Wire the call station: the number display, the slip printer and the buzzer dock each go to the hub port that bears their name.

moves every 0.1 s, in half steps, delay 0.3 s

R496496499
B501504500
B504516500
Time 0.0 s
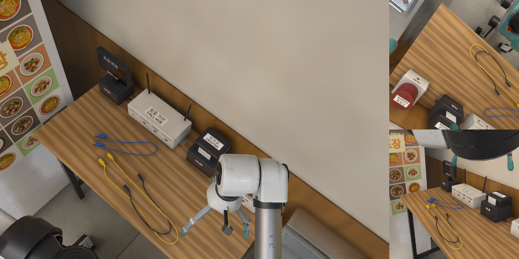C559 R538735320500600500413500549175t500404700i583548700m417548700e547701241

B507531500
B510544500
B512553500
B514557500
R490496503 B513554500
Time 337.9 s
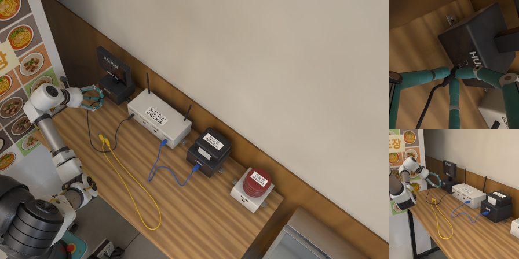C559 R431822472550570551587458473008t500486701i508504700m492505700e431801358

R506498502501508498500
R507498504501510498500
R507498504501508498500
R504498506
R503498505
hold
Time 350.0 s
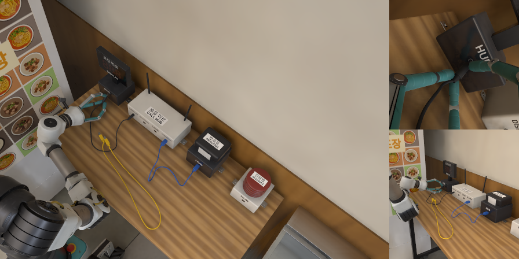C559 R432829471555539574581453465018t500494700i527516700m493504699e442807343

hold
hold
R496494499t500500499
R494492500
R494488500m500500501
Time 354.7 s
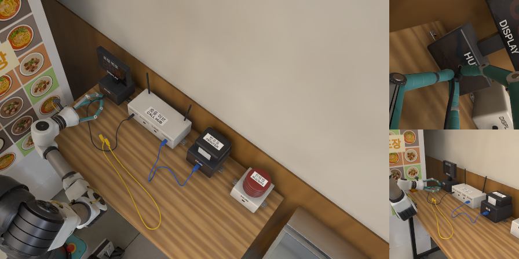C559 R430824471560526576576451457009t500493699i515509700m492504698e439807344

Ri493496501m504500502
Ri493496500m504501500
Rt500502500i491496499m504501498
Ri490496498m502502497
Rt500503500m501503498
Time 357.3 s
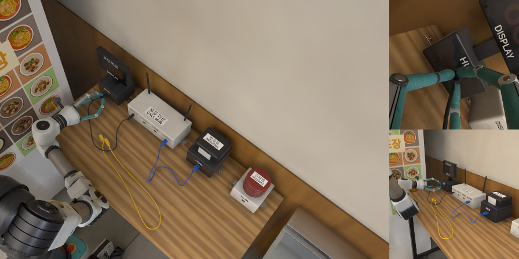C559 R431822473560524577575450457007t500494700i510505702m489508699e441807346

hold
R501500503
R501502503
R502502501
R502504501
hold
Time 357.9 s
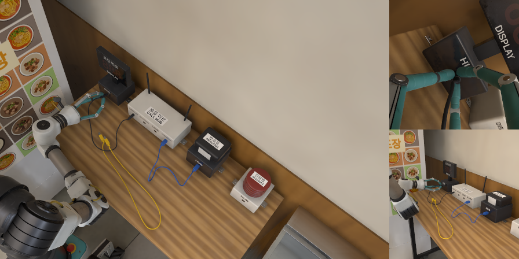C559 R431822473560524577575450457007t500494700i510505702m489508699e441806346

R500504500
R499504502
R497506501
hold
hold
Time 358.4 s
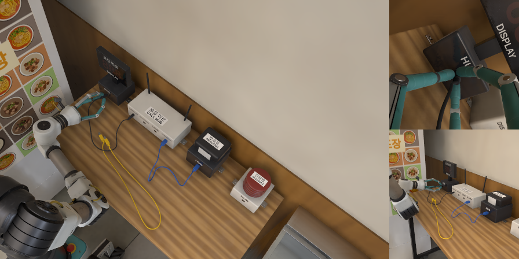C559 R431823473560523577575450457007t500494700i510505702m489508699e441807346

hold
hold
R500500500
R502502501
hold
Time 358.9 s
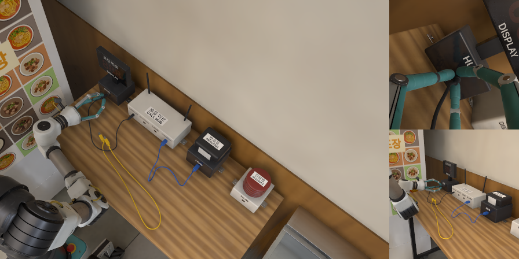C559 R431824474560523577575450457007t500494700i510505702m489508699e441807346

R501504503
hold
R503502505
hold
R503498505
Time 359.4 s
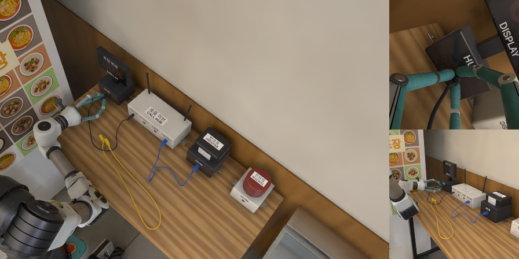C559 R431824474560523577575450457007t500494700i510504702m489508699e441807345

R503498505
hold
R501498504
hold
hold
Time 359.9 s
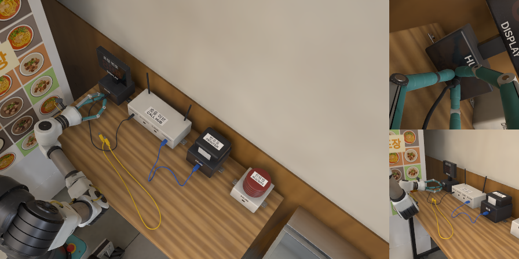C559 R432825474560524577575450457007t500494700i509503701m489509699e441807346

hold
R502496501
R503496499
hold
R503496499
hold
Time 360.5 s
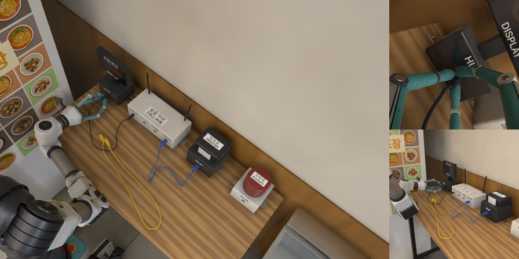C559 R432824475559524577575450457007t500494700i509502701m488509699e441806346

hold
R500498500
hold
Rt500494499i507504499m504494500
Rt500495498i506504499m504492501
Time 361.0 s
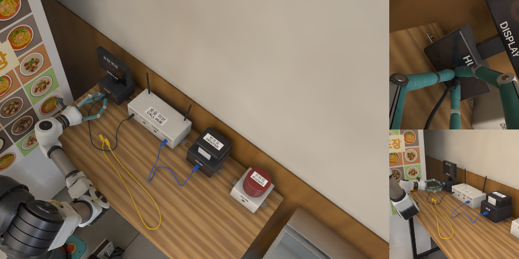C559 R432824474559524577575450457007t500494700i509502701m488509699e441806346

Rt500495498i506504499m503491501
Rt500496500i505503500m504494500
Rt500498502i501501501m503499499
Rt500500502i499499501m503505498
Rm499512499
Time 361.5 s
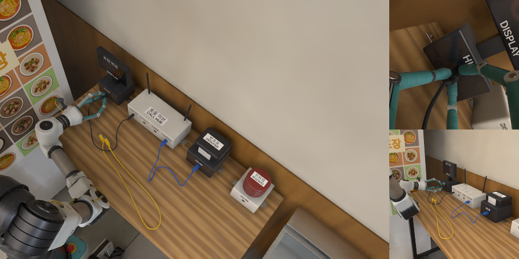C559 R433824474560524577575450457012t500488698i515506700m491501701e441806346

Rm500513498
Rm497508499
Rm498497500
Ri500502500m498493502
Ri500502499m500494501
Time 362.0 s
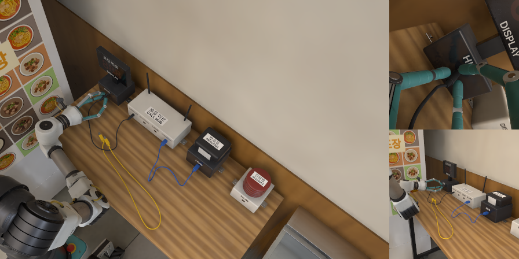C559 R433824474560524577575450457016t500487700i515506701m493512698e441806346

Ri500502499
hold
Rm500499500
Rt500495499i507505499m494502500
hold
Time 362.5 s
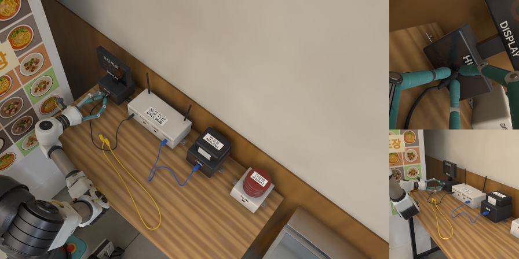C559 R433824474560524577575450457014t500487700i515507700m491506699e441806346

Ri508506500
Rt500499500i507504500
hold
hold
hold
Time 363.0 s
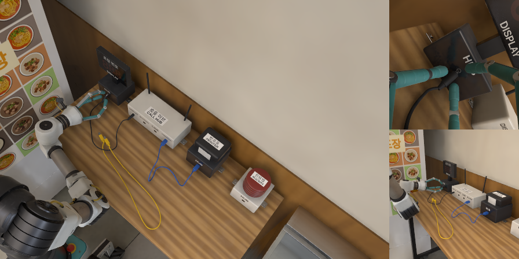C559 R433824474560524577575450457028t500483699i523513699m485508699e441806346

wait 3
R497498497494500506500
R494498494488502511500
R492500491482504515500
R490504492482504515500
R492510493483504513500e485498508
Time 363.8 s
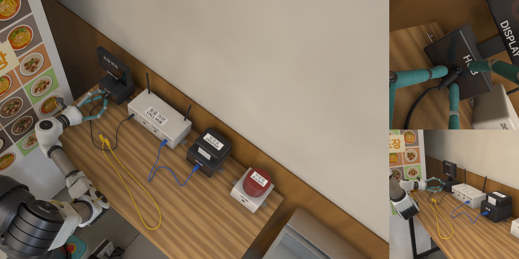C559 R432825474559527576577451458031t500482699i527515699m485509699e441807345

R494514494486504510500
R493516496
R495514496
hold
hold
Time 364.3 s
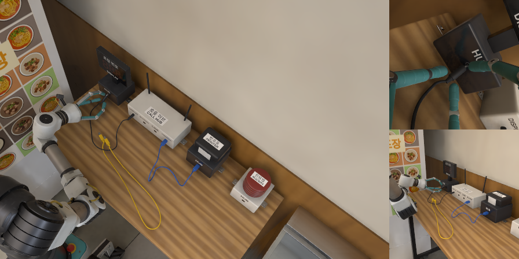C559 R431827472558540571580454461031t500482699i527515699m485509699e438807346

hold
R496500499
hold
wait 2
R501500498
R501502496
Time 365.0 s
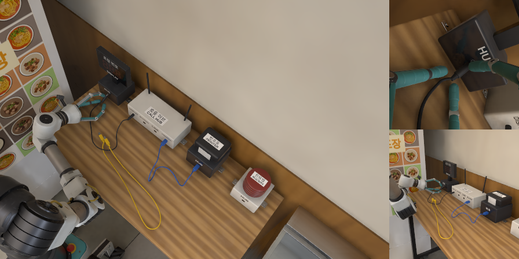C559 R431829472558541570580454461031t500482699i527515699m485509699e437807346

hold
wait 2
Rt500504501m505498501
hold
Rt500505501m505497501
Rt500507499m506496499
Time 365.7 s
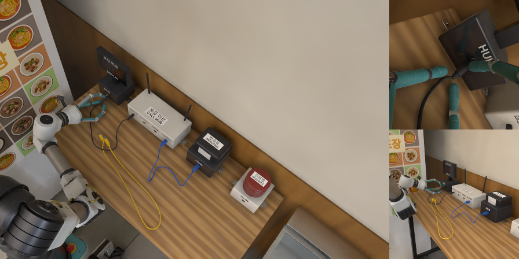C559 R431830472558541570580454461031t500482699i527515699m485509699e437807345

Rt500507499
hold
Rm504498499
Rm504498499
Rm505497499
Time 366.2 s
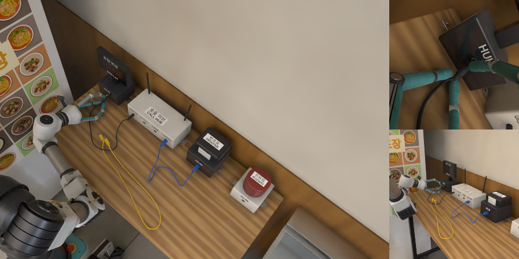C559 R431830472558541570580454461018t500492700i527515699m493504700e437807345

Rm501499499
Rm500500499
Rm499500500
hold
hold
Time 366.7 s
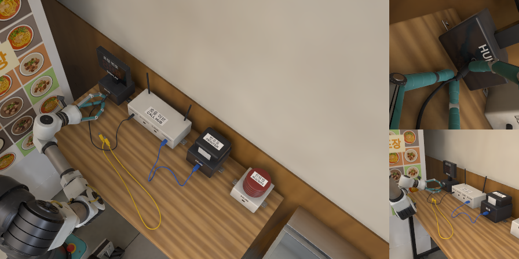C559 R431830472558541570580454461016t500493700i527515699m495503699e437807345

hold
hold
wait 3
Ri497499501
hold
Ri497499501
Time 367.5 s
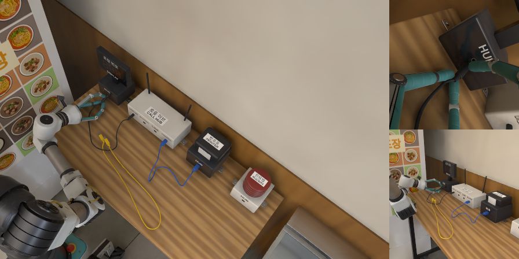C559 R431830472558541570580454461017t500493700i527515699m494503700e437807345

Ri497498501
hold
Ri497498501
Ri496497500
Ri495497500
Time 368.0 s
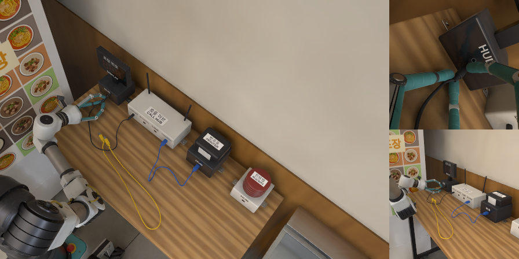C559 R431830472558541570580454461014t500493700i522513701m494503700e437807345

Ri495497500m501500500
Ri495497500
Ri495497499m503500499
Rt500501500m504500499
Rt500502500m505500498
